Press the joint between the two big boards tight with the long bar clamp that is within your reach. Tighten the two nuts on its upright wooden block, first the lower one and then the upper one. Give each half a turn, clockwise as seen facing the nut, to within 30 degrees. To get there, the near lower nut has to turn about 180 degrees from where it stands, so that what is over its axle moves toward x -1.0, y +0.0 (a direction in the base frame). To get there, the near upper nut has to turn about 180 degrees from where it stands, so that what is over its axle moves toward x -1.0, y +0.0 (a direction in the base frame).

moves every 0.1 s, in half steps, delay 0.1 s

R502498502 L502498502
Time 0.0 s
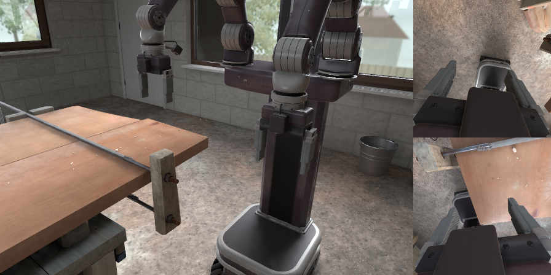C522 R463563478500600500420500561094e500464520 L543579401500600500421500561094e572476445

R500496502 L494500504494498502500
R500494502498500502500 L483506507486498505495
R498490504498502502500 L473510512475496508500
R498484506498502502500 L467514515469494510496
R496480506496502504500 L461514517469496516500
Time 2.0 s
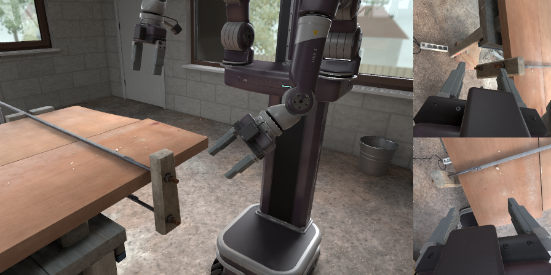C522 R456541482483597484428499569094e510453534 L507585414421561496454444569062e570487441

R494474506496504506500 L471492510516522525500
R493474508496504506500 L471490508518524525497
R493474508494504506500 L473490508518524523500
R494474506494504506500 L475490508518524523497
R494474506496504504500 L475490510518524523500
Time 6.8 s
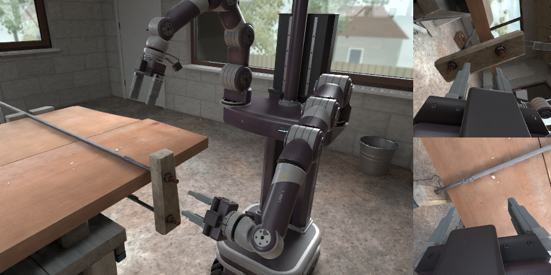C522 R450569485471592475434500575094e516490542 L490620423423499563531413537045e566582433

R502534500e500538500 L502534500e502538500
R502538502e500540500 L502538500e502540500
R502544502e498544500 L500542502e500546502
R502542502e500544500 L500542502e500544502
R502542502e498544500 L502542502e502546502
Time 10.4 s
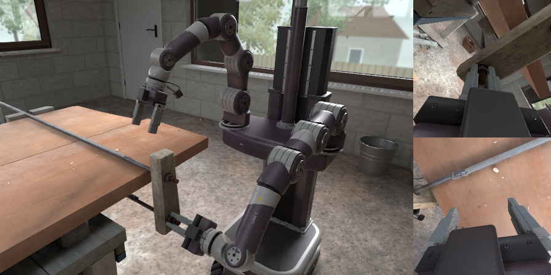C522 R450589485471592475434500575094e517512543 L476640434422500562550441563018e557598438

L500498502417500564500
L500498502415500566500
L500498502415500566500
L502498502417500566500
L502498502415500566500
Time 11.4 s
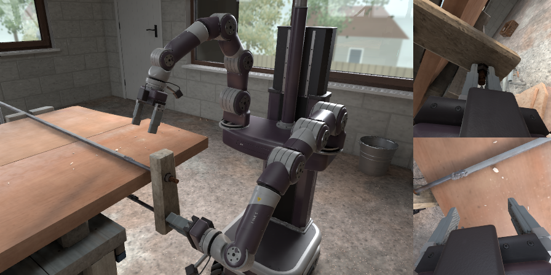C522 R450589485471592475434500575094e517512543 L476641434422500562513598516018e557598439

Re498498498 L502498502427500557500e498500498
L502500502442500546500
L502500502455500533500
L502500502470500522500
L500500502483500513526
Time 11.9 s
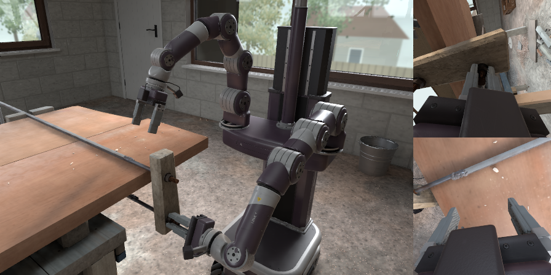C522 R450589485471592475434500575094e516512543 L476641434422500562471588463018e557598439

L500500502492500505500
hold
L502496500
L502496500504500496500
L502496500528500480500
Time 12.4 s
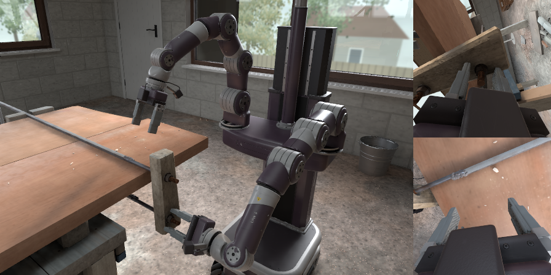C522 R450589485471592475434500575094e516512543 L476641434422500562467585458044e557598439

L504498500551500462500
L504498500560500452500
L504498498562500451500
L504498498564500451500
L506498498560500452500
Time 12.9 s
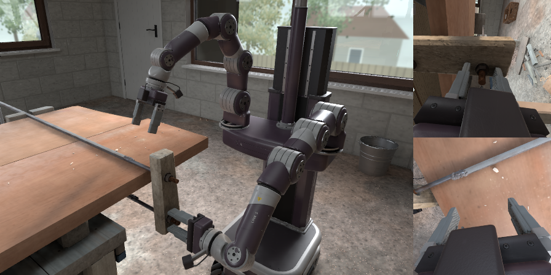C522 R450589485471592475434500575094e516512543 L477641434422500562504600505044e557598438

L519498489549500462500
L532494476536500471500
L543482467530500476500
L545464463530500478500
L532444478530502478500
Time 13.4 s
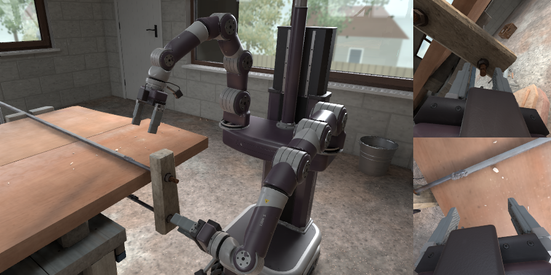C522 R450589485471592475434500575094e516512543 L484638428421500562534584543044e562594434

L515428493530502476500
L504418502530502476500
L500414504530502476500
L500416502530502476500
L502420500530500478500
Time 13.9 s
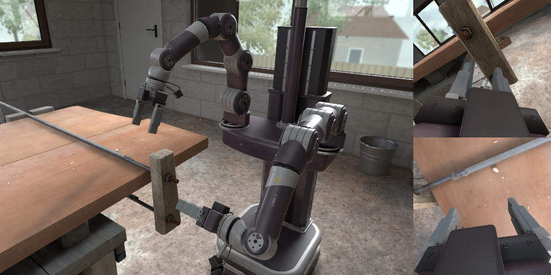C522 R450589485471592475434500575094e516512543 L487618426422500562551558563044e563574433

L504436500530500478500
L502452502528502478500
L500474502517502487500
hold
hold
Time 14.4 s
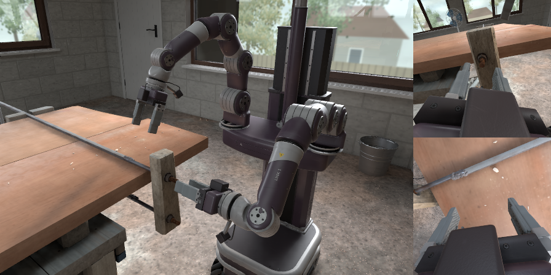C522 R450589485471592475434500575094e516512543 L487606426422500562559534574044e564566435

hold
L489496511509500493496
L476496522519500483500
L468498528524500480500
L466500527526500480500
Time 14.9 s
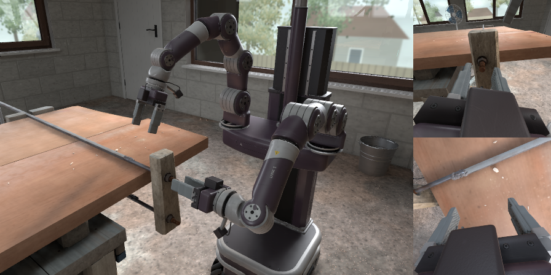C522 R450589485471592475434500575094e516512543 L482606429422500563561519577040e561565437

L472500526525500482500
L478498522523500484500
L487496513513500489500
L493498508
hold
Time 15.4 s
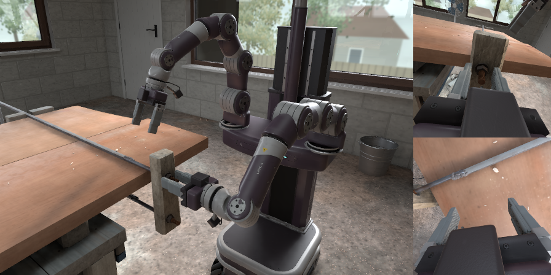C522 R450589485471592475434500575094e516512543 L477606434422500563563499578040e558565439

hold
L502498500500500500460
hold
hold
hold
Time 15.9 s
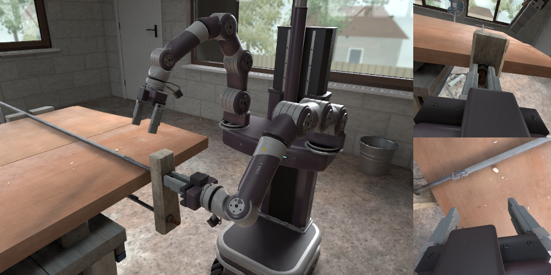C522 R450589485471592475434500575094e516512543 L477606434422500563563499578019e558565439

L502498502498500502500
L502496502483500515500
L500496502466500529500
L500496502447500542500
L500496502432500555500
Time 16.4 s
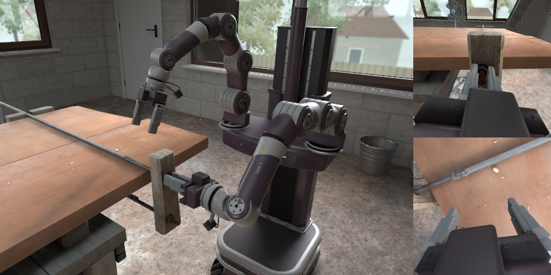C522 R450589485471592475434500575094e516512543 L477606434422500563560530574018e558565439

L502496500423500562500
L502496500419500564500
L502496500417500568500
L502496500417500568500
L502496502417500568500
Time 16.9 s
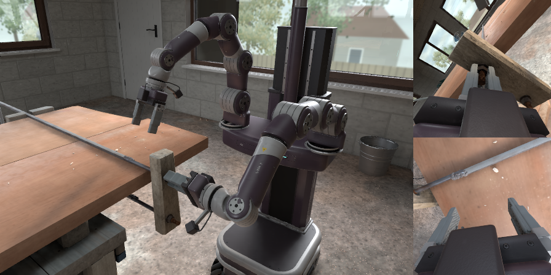C522 R450589485471592475434500575094e516512543 L476606434422500563518596522018e558566440

L502496502417500568500
Re498502498 L502496502417500566500e498494498
L502496502417500568500
L502496502415500568500
L502496502417500566500
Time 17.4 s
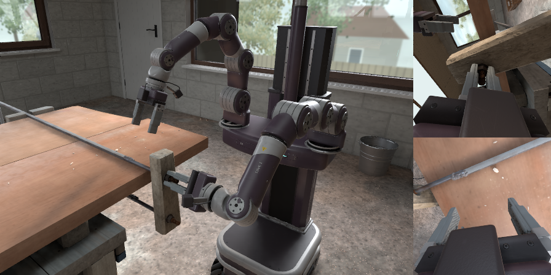C522 R450589485471592475434500575094e516512543 L476606434422501562459575448018e558565439

L502496502423500562500
L502496502429500557500
L502496502442500546500
L502498502455500535500
L502498502472500524500
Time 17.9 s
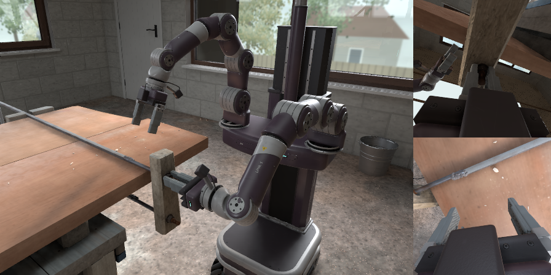C522 R450589485471592475434500575094e516512543 L476606434422501562438509422018e558565440

L502498502483500515526
hold
hold
hold
L504498498500500500510
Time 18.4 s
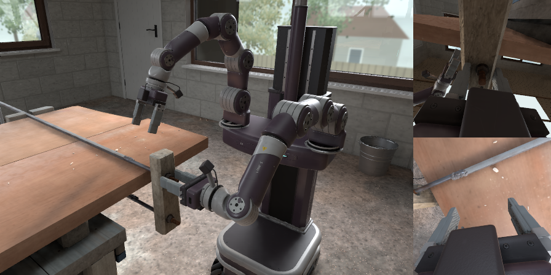C522 R450589485471592475434500575094e516512543 L476606434422500562438499422044e558565440

L519498487
L536496475500500500516
L551496462
L562498455500502500516
L564500453
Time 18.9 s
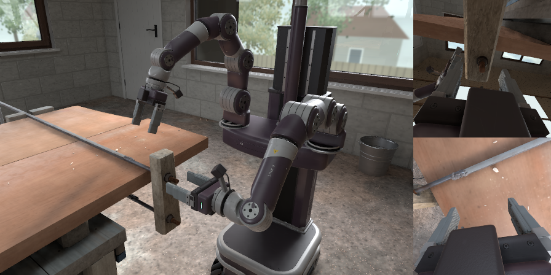C522 R450589485471592475434500575094e516512543 L486606426422500562438499422086e564565435

L562498455500500500508
L549498462
L536498473
L519498487
L506498496
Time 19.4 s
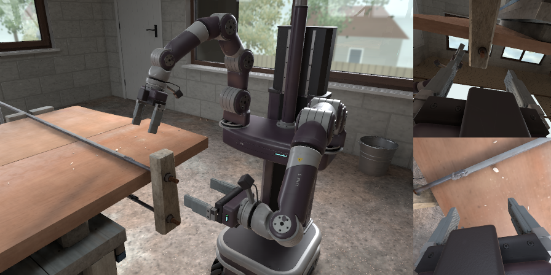C522 R450589485471592475434500575094e516512543 L498606417422500562438499422094e571567430

hold
hold
hold
hold
L500498502
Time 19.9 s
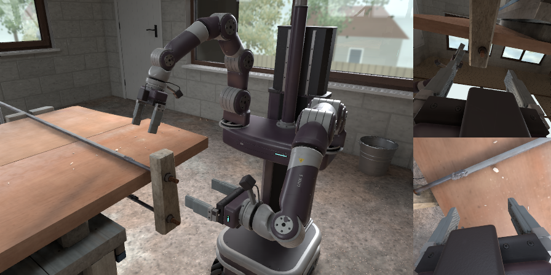C522 R450589485471592475434500575094e516512543 L498606416422500562438499422094e571567430

hold
hold
hold
hold
hold
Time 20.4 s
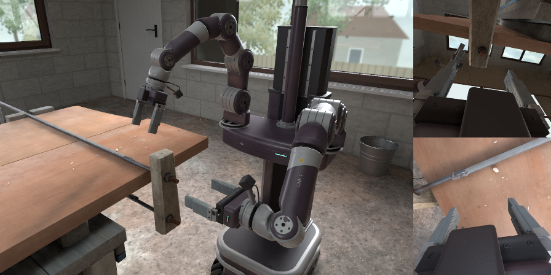C522 R450589485471592475434500575094e516512543 L498606417422500562438499422094e571567430

done
